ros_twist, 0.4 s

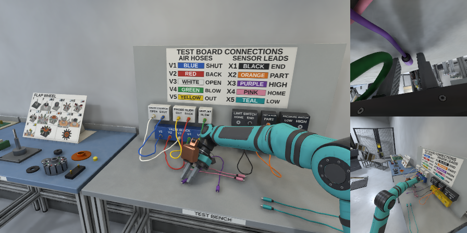R 631 535 17, -57 47 -68, -63 -77 0, 27. Base. Camera -131 469 563, 94 14 -33, 14 -99 -1

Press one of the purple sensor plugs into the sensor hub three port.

twist: {linear: {x: -0.002, y: -0.005, z: 0.009}, angular: {x: -0.01, y: -0.01, z: 0.01}}
gripper: {position: 0.000}
cmd_vel: {linear: {x: 0.000, y: 0.000}, angular: {z: 0.000}}
